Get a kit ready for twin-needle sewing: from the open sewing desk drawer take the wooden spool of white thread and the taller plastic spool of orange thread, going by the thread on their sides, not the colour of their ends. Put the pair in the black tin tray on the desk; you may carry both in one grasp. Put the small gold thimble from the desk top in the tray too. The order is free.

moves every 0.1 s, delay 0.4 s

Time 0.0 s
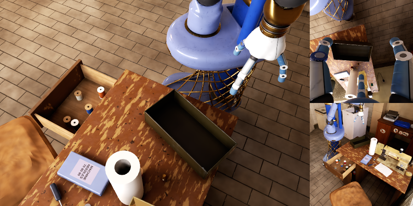C557 R564634360500600500527500404142t500418647i571541647m429541647e555569441

hold
R499500500t500503501i497498501m503498501
R498500499t500511504i486492505m514492505
R496502497500499500500t500504500i496498500m504498500
R493503495500498500500t500501498
R490504493499498500500t500499497i503502497m497502497
R488504491499497501500t500502499i500500498m500500498
R485506489499496501500t500505500i498498499m502498499
R483508488499496501500t500505500i497498500m503498500
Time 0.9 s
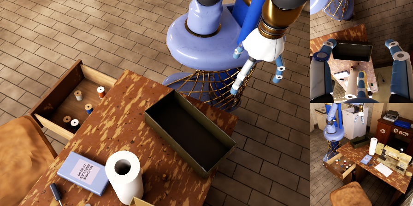C557 R563634359500600500528500404131t500425648i563536649m437536649e555569440

R481509487498496500500t500505500i496498500m504498500
R480509486498496501500i496498500m504498500
R479510485499495501500t500502500i496498500m504498500
R479511484499495501500t500502500i496498500m504498500
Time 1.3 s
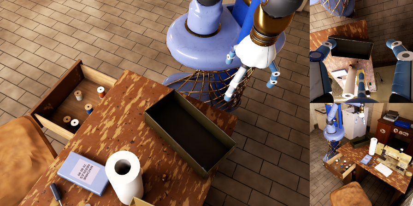C557 R557637355499600499533499405130t500427647i563536647m437536647e554570437

R478512484498494501500t500502500i496498500m504498500
R478512484498494501500t500503500i496498500m504497500
R478512483498495501500t500505500i496497500m504497500
R478513483498495501500t500504500i496497500m504497500
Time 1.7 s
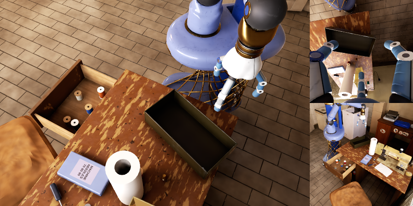C557 R549641349499600498539498408120t500432647i559534647m441534647e551573432

R479513483498495501500t500508500i496497500m504498500
R480513484498495501500t500503500i495498500m505498500
R480515484498495501500t500507500i495498500m505498500
R480516484498495501500t500502500i495498500m505497500
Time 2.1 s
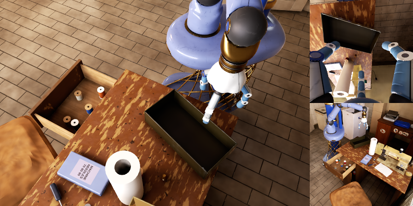C557 R540646342498600495546497411110t500436647i554531647m446531647e548577427

R480516484498494501500t500506500i496497500m504497500
R480516484498494501500t500502500i496497500m504497500
R480517485498495501500t500507500i496497500m504497500
R482518485498495501500t500502500i496497500m505498500
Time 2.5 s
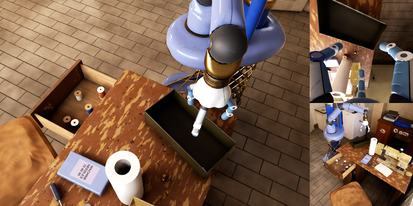C557 R531652335497600493552496415097t500443647i549528647m451528647e544582421

R483519485498495501500t500507500i496498500m505498500
R483519486498495501500i495498500m504498500
R484520487498495501500i495498500m504497500
R484521487498495501500t500505500i496498500m504497500
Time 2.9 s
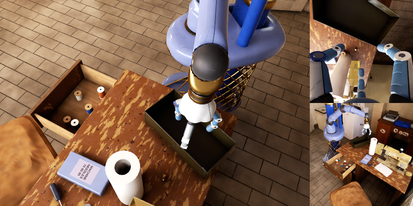C557 R523659329497600491559495420086t500448647i544525646m456525647e539588415

R486522487498495501500t500505500i496497500m504497500
R487523487499495501500t500505500i496497500m504498500
R488524489499497501500t500505500i496497500m504498500
R490525490t500505500i496498500m504498500
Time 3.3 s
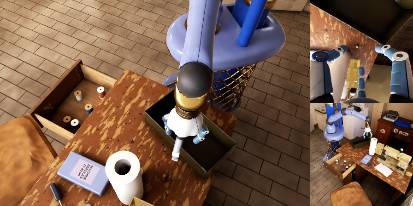C557 R516667323496599489565494424075t500454647i539523647m461523647e535595410

R492523491499500500500t500505500i496498500m504498500
R493522492t500505500i496498500m504498500
R495521494t500505500i496498500m504498500
R496519496t500505500i496498500m504497500
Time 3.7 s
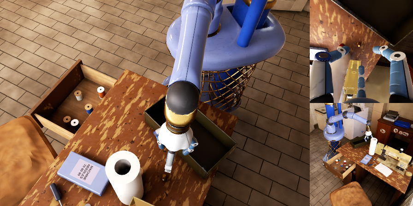C557 R510677318496599487569494428064t500460647i535520647m465520647e532603405

R498516497t500505500i496498500m504497500
R499513497t500505500i496497500m504498500
R500510498i496497500m504498500
R500506499t500507498i491495497m509495497
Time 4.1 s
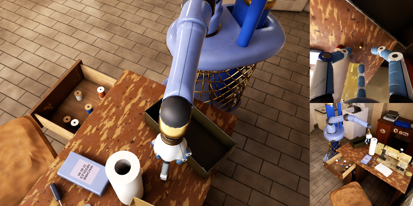C557 R508687315496599487569493428053t500466647i530517647m470517647e530611401

R500503500t500501500i498499500m502499500
Rt500499500
hold
hold
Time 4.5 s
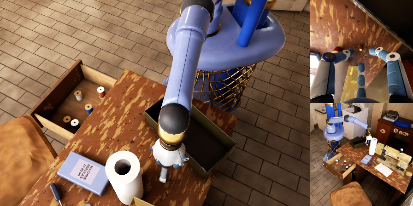C557 R507692314496599487569493428042t500472647i525514647m475515647e529614399

hold
R500501500
R500503499
R499505499
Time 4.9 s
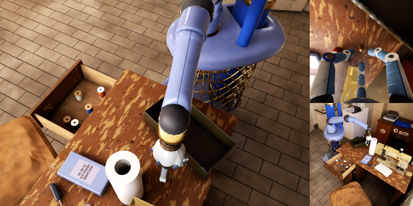C557 R507692314496599487569493428039t500472646i524514646m476514646e529615399

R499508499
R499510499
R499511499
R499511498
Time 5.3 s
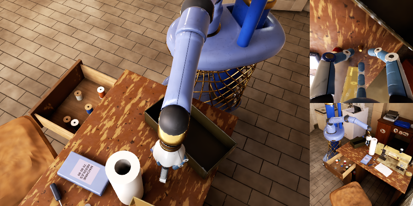C557 R507693313496599487569493428039t500472646i524514646m476514646e529615399

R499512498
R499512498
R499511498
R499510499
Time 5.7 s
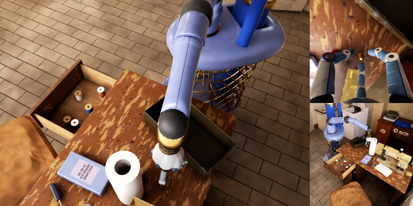C557 R507697313496599487569493428039t500472646i524514646m476514646e529618398

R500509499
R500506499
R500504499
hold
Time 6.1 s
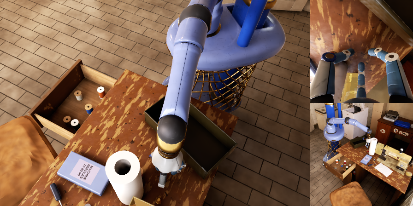C557 R506703312496599487569493428039t500472646i524514646m476514646e528621397

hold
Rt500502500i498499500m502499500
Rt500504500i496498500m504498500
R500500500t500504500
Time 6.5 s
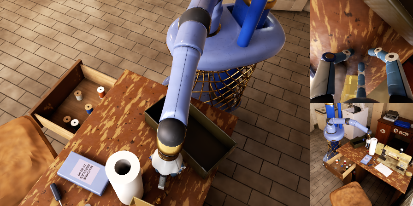C557 R506705312496599487569493428039t500472646i524514646m476514646e528623396

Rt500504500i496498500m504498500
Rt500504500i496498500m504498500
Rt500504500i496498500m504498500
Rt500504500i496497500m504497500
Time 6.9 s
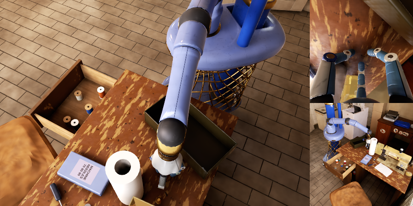C557 R506705312496599487569493428034t500475646i522512647m478513647e528623396

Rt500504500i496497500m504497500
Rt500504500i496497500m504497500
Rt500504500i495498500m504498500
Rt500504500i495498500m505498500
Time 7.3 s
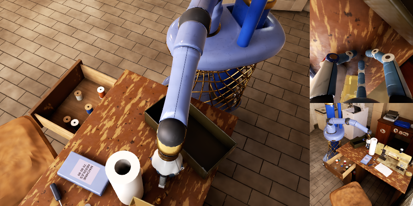C557 R506705311496599487569493428024t500480646i517510647m483510647e528624396

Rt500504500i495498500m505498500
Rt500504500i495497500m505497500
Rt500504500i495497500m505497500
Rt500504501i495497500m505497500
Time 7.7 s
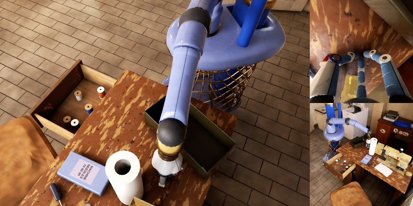C557 R506705311496599487569493428014t500485646i512507647m487507647e528624396

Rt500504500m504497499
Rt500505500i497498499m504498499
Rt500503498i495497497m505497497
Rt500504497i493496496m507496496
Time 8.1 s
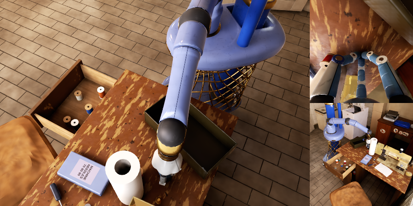C557 R506705311496599487569493428002t500490646i507504647m492504647e528624396

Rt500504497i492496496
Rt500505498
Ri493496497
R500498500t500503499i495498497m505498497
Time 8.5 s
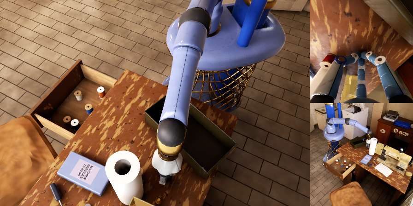C557 R506705311496599487569493428000t500492647i506504648m493504648e528624396

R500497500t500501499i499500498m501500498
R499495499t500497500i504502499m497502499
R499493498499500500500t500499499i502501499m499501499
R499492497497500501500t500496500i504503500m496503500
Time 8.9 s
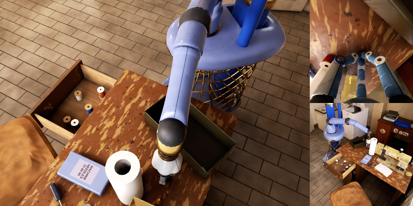C557 R506705311496599487569493428000t500492647i506503648m493503647e528624396

R499491495496500501500t500498500i503502500m498502500
R498491493495500502500t500495500i504503500m496503500
R498493491495500502500t500497500i503501500m497501500
R498494491494500501500t500496500i504502500m496502500
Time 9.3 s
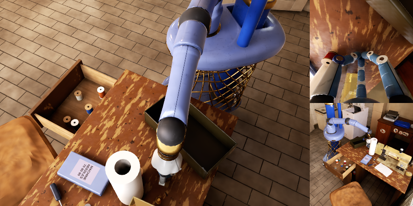C557 R506703311496599486569492428003t500490646i508505647m492504646e528623397

R497495490494500501500
R497496490495500502500t500497500i503502500m497502500
R497497489495500502500t500497500m497502500
R497498489494500501500t500496500i503502500m497502500
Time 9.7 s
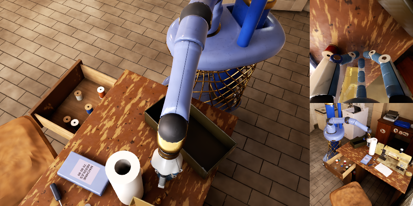C557 R505700307494598479570489429012t500485646i512507647m488507646e529620398

R496499490494500501500
R497499490495500502500t500497500i503502500m497502500
R498500489495500502500
R498501490495500501500
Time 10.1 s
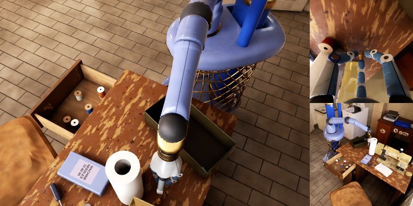C557 R504698303492596472570485430020t500482646i515509647m484509646e529620398

R498502492496500501500
R498501495497500501500
R499500497
R500500499499500500500
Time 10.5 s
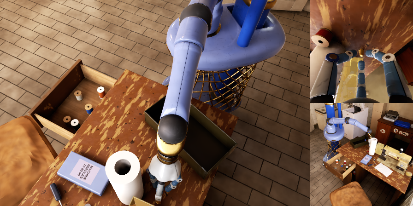C557 R503698298490593465570482431027t500478646i518511646m482511646e529621397

R500500499499500500500
hold
hold
R500501500
